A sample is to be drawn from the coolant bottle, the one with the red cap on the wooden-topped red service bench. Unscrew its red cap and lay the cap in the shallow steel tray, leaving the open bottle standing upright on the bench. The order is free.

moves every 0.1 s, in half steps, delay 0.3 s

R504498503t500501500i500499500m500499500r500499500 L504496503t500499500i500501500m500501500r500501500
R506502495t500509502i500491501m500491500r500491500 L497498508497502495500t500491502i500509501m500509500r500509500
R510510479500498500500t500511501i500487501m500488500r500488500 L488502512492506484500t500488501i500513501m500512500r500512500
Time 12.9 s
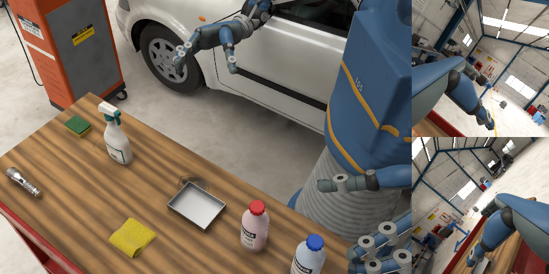C548 R493716524482521404402494517154t526483696i537667699m507668700r478668694e568624638 L555660345404524488495528596153t526517696i537333699m507332700r478331694e702714347

R520526450502496499500t500515501i500487500m500488500r500488500 L465514528483516466500t500485501i500513500m500512500r500512500
R532544415504494500500t500501500i500499500m500499500 L441528547475528445500t500488500i500512500m500512500r500512500
R542560390506492499500t500511501i500494501m500496500r500494500 L430546570469536437500t500488500i500512500m500512500r500512500
R545566380505492497500t500504500i500496500m500495500e428534373 L438562586467538443500t500488500i500513500m500512500r500512500
R546566381504492498500t500503500m500495500r500497500e435538372 L449576596468538453500t500488500i500512500m500512500r500512500
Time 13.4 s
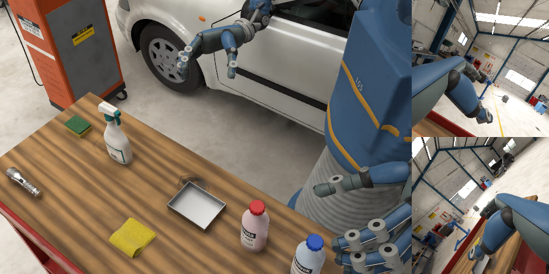C548 R496720516484522404401494515131t527497698i537652700m507655700r478654694e563625631 L550664349409542494510536593123t527499698i537351700m507348699r478348694e697709345

R547562383504490498500t500504500i500498500m500497500e444542372 L456580600472538460500t500490500i500505500m500512500r500512500
R549562382504490498500t500521501i500489501m500494500 L459584598473538464500t500498500i500505500m500505500r500505500
R546562381505490497500t500504500i500497500m500498500 L459588598475540468500t500498500i500504500m500505500r500505500
R544564380505490497500t500491499i500505499 L461592597476540469500t500497500
R544562380505490497500m500502500 L465596595477540471500
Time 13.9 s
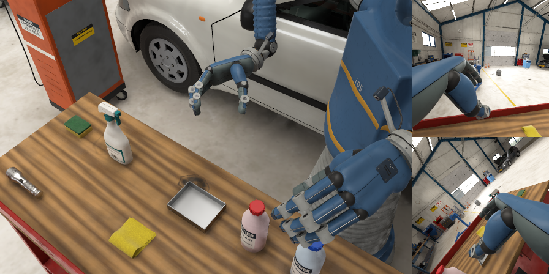C548 R506736487491526404400495508111t527510699i537644700m507648700r478650694e548634602 L538683369433574503552544573091t527484698i537366700m507367700r478366694e684699340

R544562380505488497500i500504500e482554382 L472598596477542471500t500497500i500503500
R544560380505488497500 L480600595478544469500t500490500i500507500m500503500
R544560380506488499500 L486602594479546466500t499500500i500499500m500501500
R541558379506488499500 L491604589479548461500t500503500i500497500m500499500
R536556387505486497500 L489598577481550456500
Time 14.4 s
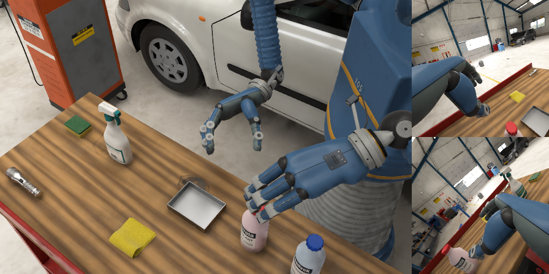C548 R516752459501530404400497498122t526501698i537649700m507649700r478650694e542647576 L531707391456590505582538543081t527478698i537373700m507370700r478369694e672693338

R529548396505486497500e507546419 L484584559483550452500m500499500
R521536421505488497500e510532435 L483560537488542457500
R515520444505492497500e509518455 L489538519493530468500
R508508471504496500500e506510475 L497516508497516484500
R505498491503498501500e503504487
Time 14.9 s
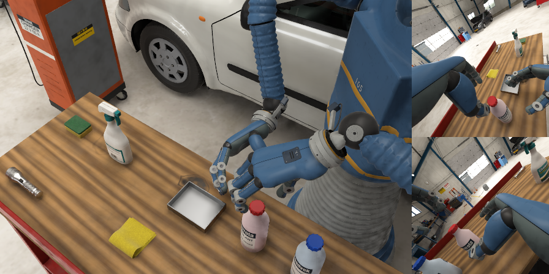C548 R524765433513532406401499486122t527501698i537649700m507649700r478650694e542659557 L529730405492600501600508503085t527481698i537370700m507369700r478369694e652685339

L504496504500500500500
hold
hold
hold
hold
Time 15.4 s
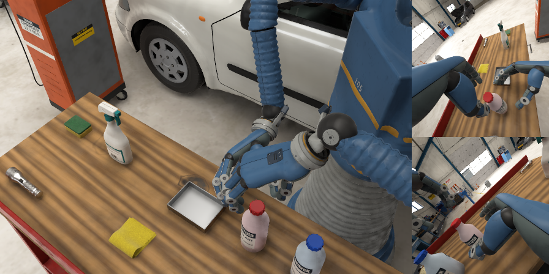C548 R526767429515534407401500484122t527501698i537649700m507649700r478650694e543659554 L529732406500600500600500496085t527481698i537370700m507369700r478369694e647683339

hold
R503494505 L504492504
hold
hold
hold
hold
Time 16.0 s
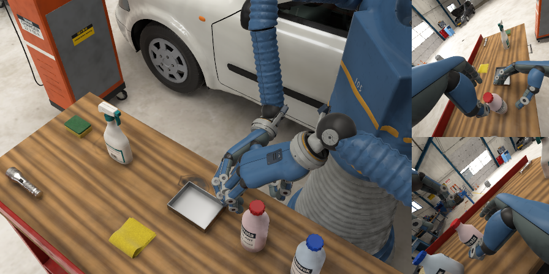C548 R525766429515534407401500484122t527501698i537649700m507649700r478650694e543659555 L529732406500600500600500496085t527481698i537370700m507369700r478369694e647683339

R505502487t500508500i500492500m500492500r500492500 L501508502t500491500i500508500m500508500r500508500
R506508471t500511500i500489500m500488500r500488500e494534487 L500518504t500488500i500512500m500512500r500512500
R510518448t500511500i500490500r500490500e488554486 L499534503t500488500i500512500m500512500r500512500
R508524436t500509500i500496500m500498500e484572486 L497542504t500497500i500502500m500501500r500505500
R510526430t500501500i500498500m500499500e488576479 L497546504t501485498i500508499m500504499r500503500
R509524433t500507500i500495500m500496500e488580481 L500544504t500501500i500501500m500501500
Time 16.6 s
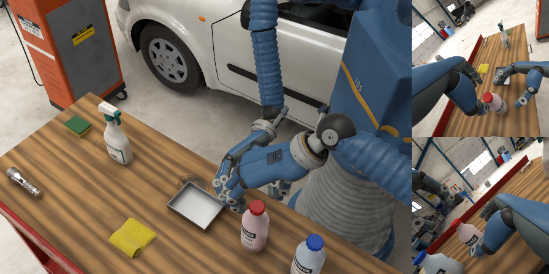C548 R526768426515534407401500484104t527510698i537640700m507639700r478640694e542663553 L529734406500600500600500496066t527471698i537380700m507379700r478379694e647684339

R511520446t501520499i500487500m500492500e491572487 L502538504t500488498i500509499m500507499
R510514457t500498500i500501500m499500500e497558484 L504530504t499504500i500498500m500501500
R507508470m500503500e498544487 L502518504
R507504479t499487500e498534492 L502510504i500496501
Rt500496500e499524494
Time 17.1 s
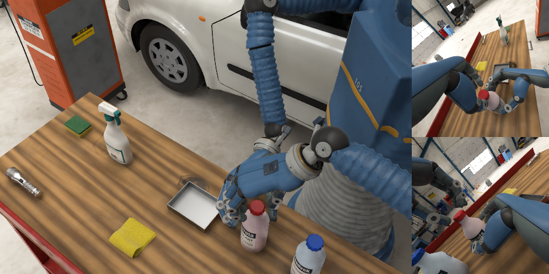C548 R527774410516534407401500483079t527526698i537629700m507632700r478637694e540678550 L528745406501600500600499496047t527460697i537388699m507386699r478383694e648686339

hold
hold
R501496502
hold
Rt500504500i500496500m500496500r500496500 Lt500497501i500505500m500503501r500504500
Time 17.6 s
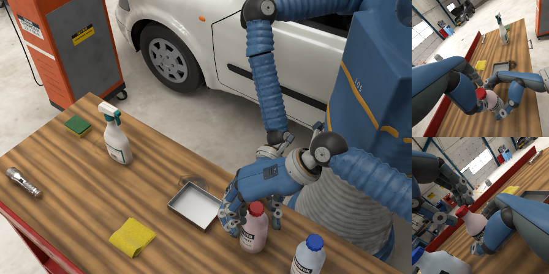C548 R528775406515534407401500484097t527513698i537636700m507636700r478637694e539682550 L528747407500600500600500496055t526466697i537384700m507384699r478383694e648687339

Rm500495500r500495500 Lt500489501i500513500m500511501r500512500
Rt500504500i500496500m500495500r500495500 Lt500488500i500513500m500512500r500512500
Rt500504500i500495500m500495500r500495500 Lt500488500i500514500m500513500r500512500
Ri500495500m500495500r500495500 Lt500500499i500502500m500503500
Rt500504500i500495500m500495500r500495500 Lt501486496i500508497m500502498
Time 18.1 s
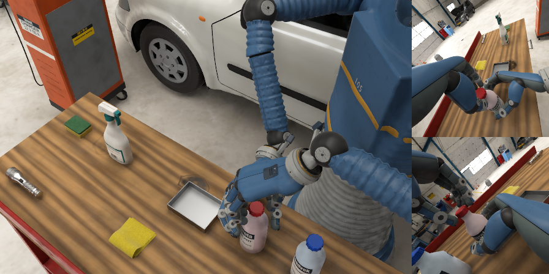C548 R528775406515534407401500484090t527516698i537633700m507632700r478633694e539682550 L528747406500600500600500496040t526459698i537393700m507392700r478392694e648687339

Rt500504500i500495500m499500500r500495500 Lt503469490i500516494m500505496
Rt500504500i500495500m500501500r500495500 Lt505459486i499522492m500509496
Rt500504500i500495500r500495500 Li499523492m500510496
Rt499504500i500499500r500495500 L502496504i499525492m501512496r500502500
Rt499504500r500495500 Lt504462487
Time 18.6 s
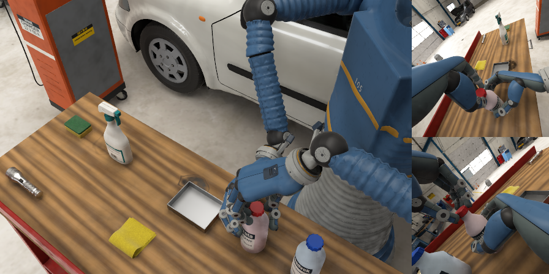C548 R528775406515534407401500484078t527522698i537625700m507628700r478625694e539682550 L528747406500600500600500496031t526454697i537397700m507396699r478401694e648687339

Rt500504500r499500500 Lr500501500
Rt500506499i500495499m500498499r500499500
Rt501522497i500486498m500493499r500496499
Rt502536492i500478496m500489498r501494499
Rt503540491i500476496m500489498r500493499
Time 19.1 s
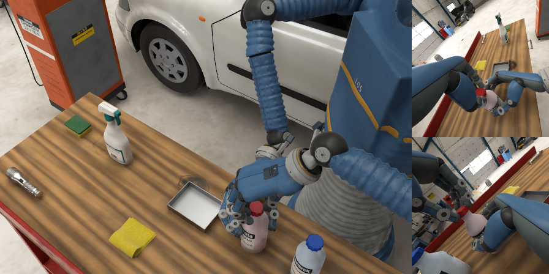C548 R528775406515534407401500484073t527527698i537624700m507627699r478622694e539682550 L528747407500600500600500496031t526453697i537396700m507396699r478402694e648687339

Rt503541490i499474495m500487498
L504496503500492500500
L502496504500484500500
Rr501493499 L502496504498476501500
R502496504501502497500 L502496504498470501500t505465488i499524492
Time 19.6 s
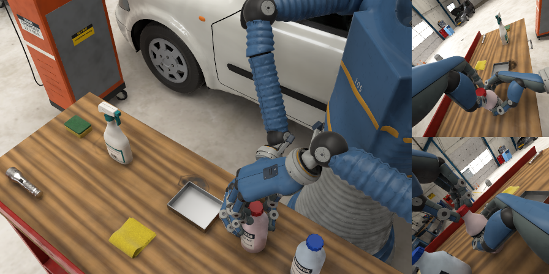C548 R528775406515534407401499484068t527529698i537622700m507625699r478621694e540682549 L528747407500600500600500497031t526453697i537396700m507396699r478402694e648686339

R502496504501504497500 L501496502498462501500t506471491i499520493m500511496e463494507
R504498504499506498500 L501496502500454500500t508472492i498519494
R504498504500510500500e500516496 L499496503499444498500t511468490i498521493m500513495
R503498505500512500500e498526496 L499496503499434498500t514464489i498522493m501515495
R503498505499514498500 L497496504499422498500t517462487i498522492
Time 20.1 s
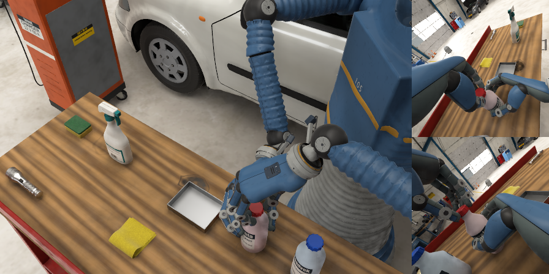C548 R528775406515535407401500484068t527529698i537622700m507625700r478621694e540681549 L528747407499600500598501519030t520453697i538398700m507394700r478402694e642685340

R501498506497516499500e498532496 L499496503497412499500t522462488i498519493m501516494e376470543
R501498506497518499500 L499496503496400497500t525462488m500517494
R501498506497518499500 L499494503497392495500t526461487
R503498505497518499500e506524481 L497496504497390495500t518461487i497522492m500515495e358456579
R505496502499516498500e505530487 L497496504497392495500t509462487i498525492m501511496e378430587
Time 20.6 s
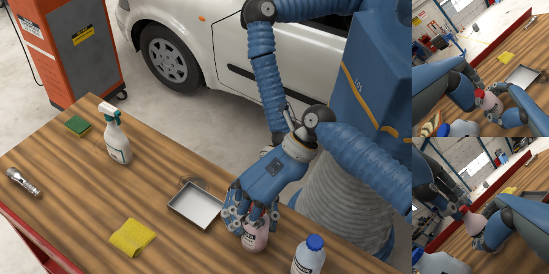C548 R529775406509535407400499490068t526529698i537621700m507625700r478621694e539685549 L527747407498600502573501569029t514452696i538402699m508394700r478402694e621679347

R507496501499516498500e502534490 L497498504497392495500e398396597
R507496501499514498500e501538493 L499498503497390495500e416378606
R507498501499512498500e500540496 L500496500498388496500t505462486i498526491e430376612
R507498501499512498500e501540497 L500496500499386498500e444386612
R505498502499512498500e501540497 L500496500501386497500e454396614
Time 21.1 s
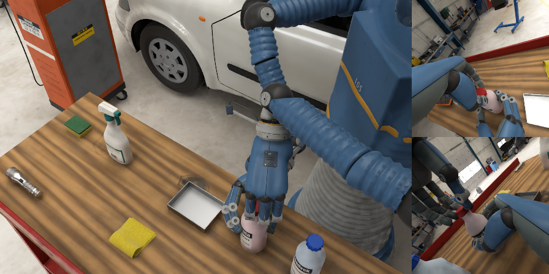C548 R528775406496535406400499504068t527529698i537622700m507625700r478621694e540689547 L526747406499600500484499599030t530453698i538397700m506398699r478402694e596660366

R505496502499512498500e500538500 L500496500502388499500t504462486e459422603
R505496502499510498500 L499494498501388502500e467466565
L499494498501390502500
R504496503499504498500 L502494499501400502500
L503494501504414503500
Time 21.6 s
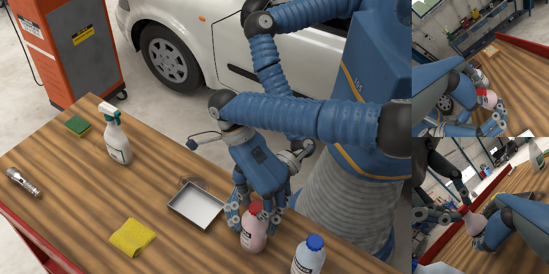C548 R528775406488535407401499513068t527529698i537621700m507625700r478621694e540697546 L527747406500600499417501555030t530453697i537397700m506398699r478402694e587639388

R504496503497502499500 L504494503504436503500t503462487e502530472
L502492504504454503500
L502488504504474503500
L500486504
L500486504501498502500
